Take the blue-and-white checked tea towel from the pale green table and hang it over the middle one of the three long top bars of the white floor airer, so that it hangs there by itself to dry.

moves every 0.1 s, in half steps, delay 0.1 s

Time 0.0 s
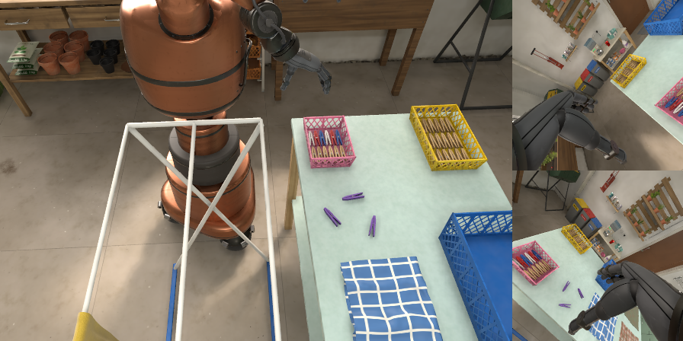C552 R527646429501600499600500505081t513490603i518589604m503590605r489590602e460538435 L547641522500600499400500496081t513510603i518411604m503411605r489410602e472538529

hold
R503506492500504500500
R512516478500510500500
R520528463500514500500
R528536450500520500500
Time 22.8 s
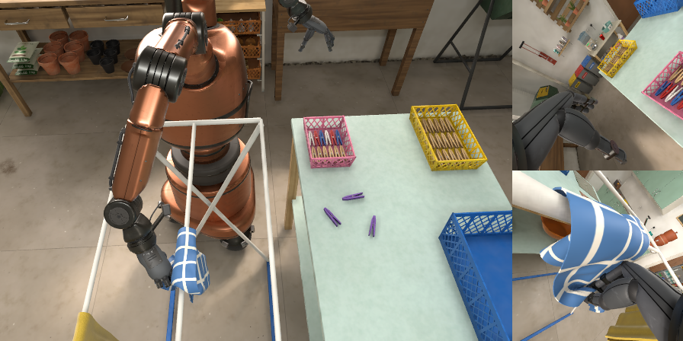C552 R443720340500600500557500418000t512529606i518541605m503542606r490538603e450620406 L547684522500600499400500496081t513510603i518411604m503411605r489410602e472580529

hold
hold
hold
Rt503525490
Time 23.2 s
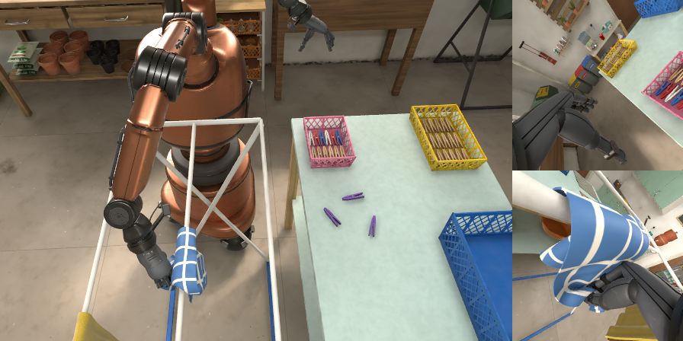C552 R443720340500600500557500418000t512529606i518541605m503542606r490538603e450620406 L547684522500600499400500496081t513510603i518411604m503411605r489410602e472580529

Rt502516494i499496498m500501499r499507501
Rt501497498i500514501m500511500r498521502
Rt501483499i500524501m500524500r498527500
Rt501479500i499522500m500523500r501520500
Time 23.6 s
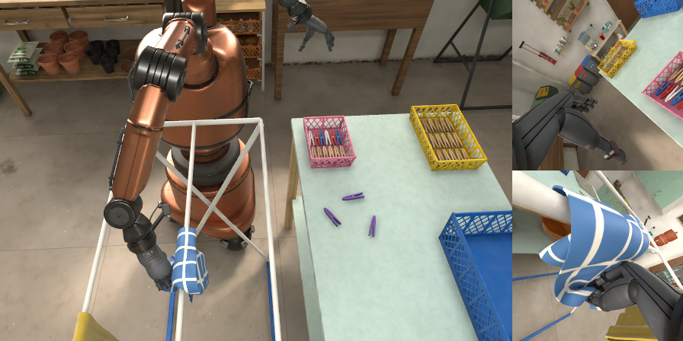C552 R443720340500600500557500418006t512530604i518547606m503548606r488551604e450620406 L547684522500600499400500496081t513510603i518411604m503411605r489410602e472580529

Ri499516499m500515499r502508498
Rt500493500r501505499
Ri500503500
hold
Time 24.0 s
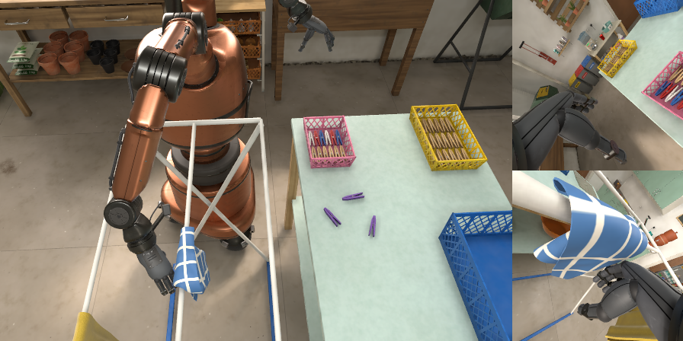C552 R443720340500600500557500418044t513511605i517567605m503567605r489565603e450620406 L547684522500600499400500496081t513510603i518411604m503411605r489410602e472580529

hold
hold
hold
hold
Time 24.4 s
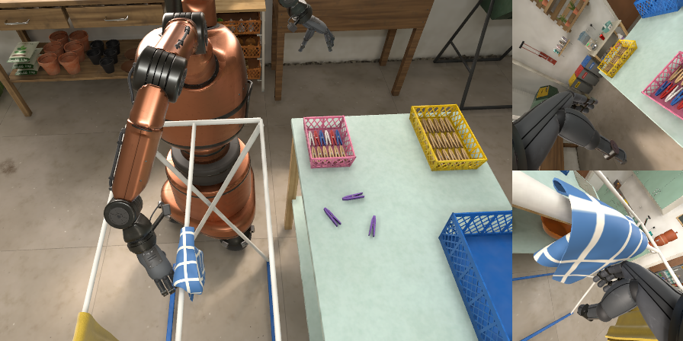C552 R443720340500600500557500418045t513510605i517568606m503568605r489568602e450620406 L547684522500600499400500496081t513510603i518411604m503411605r489410602e472580529

hold
hold
hold
hold
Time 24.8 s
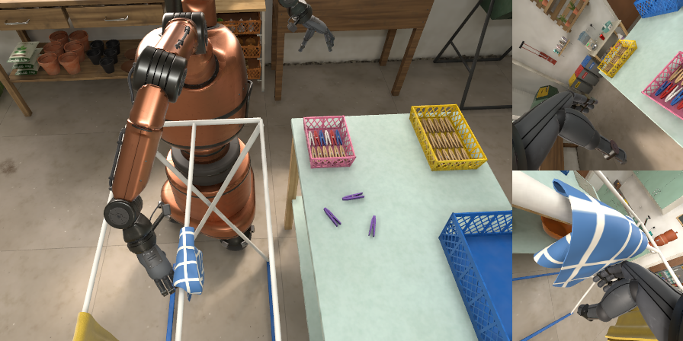C552 R443720340500600500557500418045t513510605i517568606m503568605r489568602e450620406 L547684522500600499400500496081t513510603i518411604m503411605r489410602e472580529

hold
hold
hold
hold
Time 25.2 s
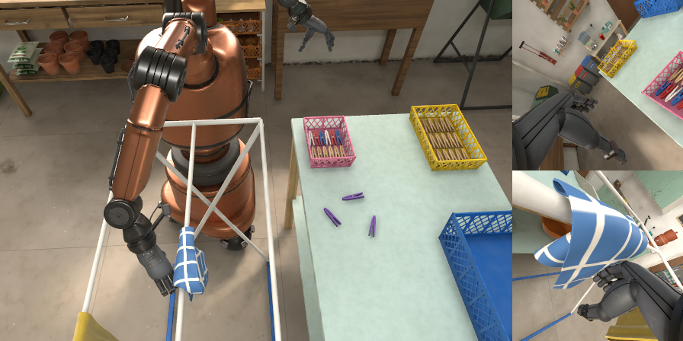C552 R443720340500600500557500418045t513510605i517568606m503568605r489568602e450620406 L547684522500600499400500496081t513510603i518411604m503411605r489410602e472580529

hold
hold
hold
R494492500t500496500i500504500m500505500r500505500
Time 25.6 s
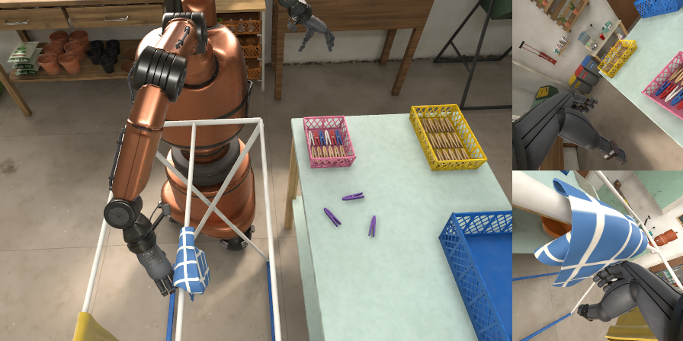C552 R443720340500600500557500418045t513510605i517568606m503568605r489568602e450620406 L547684522500600499400500496081t513510603i518411604m503411605r489410602e472580529

R486482499t500494500i500506500m500506500r500507500
R476470500
R472458501
R476440503499502499500m500501500
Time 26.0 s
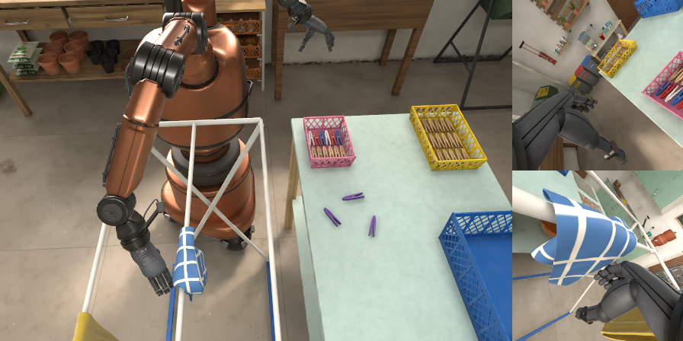C552 R440715340500600500557500418056t512505605i518573606m503573605r489574603e449618407 L547684522500600499400500496081t513510603i518411604m503411605r489410602e472580529

R483426505497502497500
R491414505496500496500
R495408507
R498404510496500496500
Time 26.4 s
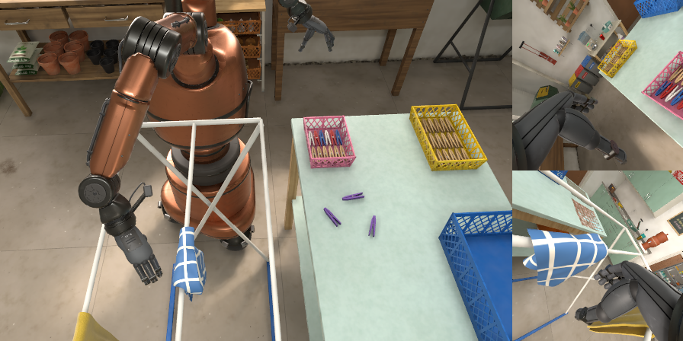C552 R437699340502600498557497418057t513505605i518574606m503574605r489575602e448608411 L547684522500600499400500496081t513510603i518411604m503411605r489410602e472580529

R498404510494500497500
R497408508494500497500
R497416508
R497428506497500497500
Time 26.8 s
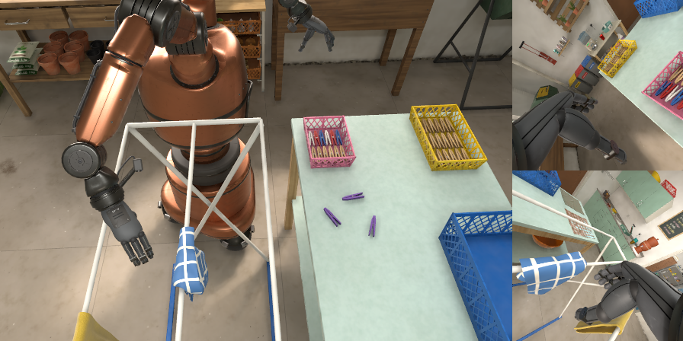C552 R436678342504600494557493418057t513505605i518574606m503574605r489575602e448595419 L547684522500600499400500496081t513510603i518411604m503411605r489410602e472580529

R498440504497500497500
R500454503
R500468503499500499500
R499484501
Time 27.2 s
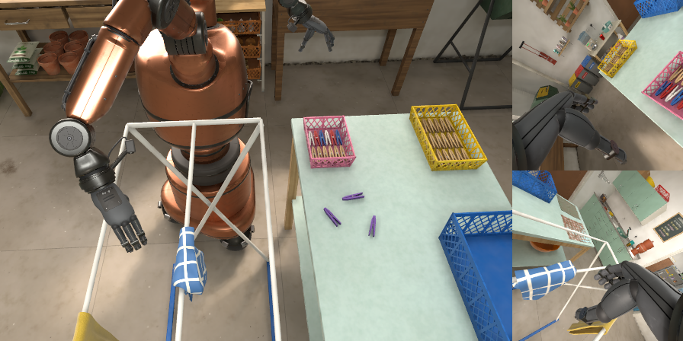C552 R436666343506600492556490418057t513505605i518574606m503574605r489575602e448589425 L547684522500600499400500496081t513510603i518411604m503411605r489410602e472580529

hold
hold
hold
hold
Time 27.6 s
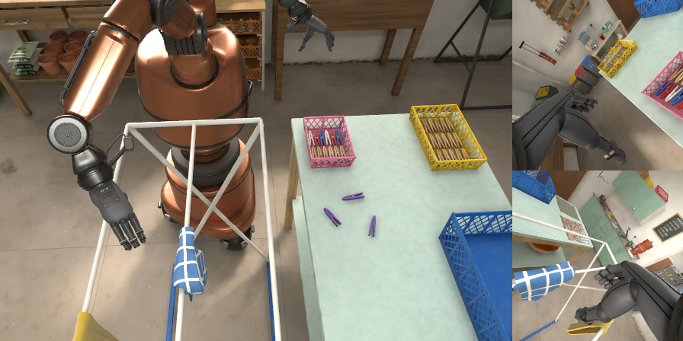C552 R436665343506600492556490418057t513505605i518574606m503574605r489575602e448588426 L547684522500600499400500496081t513510603i518411604m503411605r489410602e472580529

hold
hold
hold
hold
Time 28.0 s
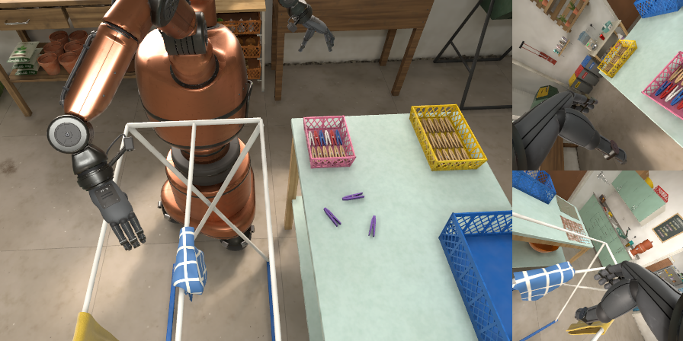C552 R436665343506600492556490418057t513505605i518574606m503574605r489575602e448588425 L547684522500600499400500496081t513510603i518411604m503411605r489410602e472580529

done
